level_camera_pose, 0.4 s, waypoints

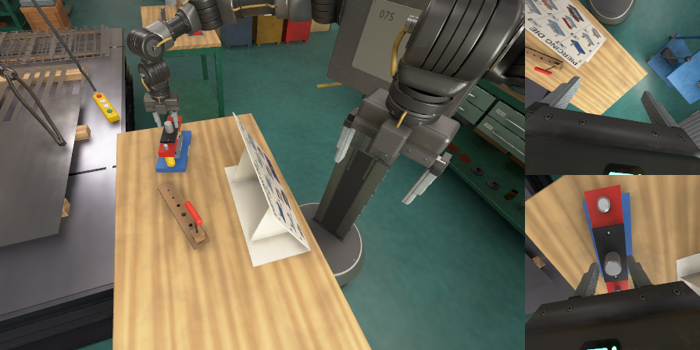R -315 637 784, 0 100 0, 99 0 15, 50. L 196 299 272, 0 100 0, 74 0 -67, 110. Base. Camera 1635, 5 76 65, 100 -6 0
R421659446500600500599500515050 L549575318500600500574500433110 B500500500

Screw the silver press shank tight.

R425644449500600500599500515073
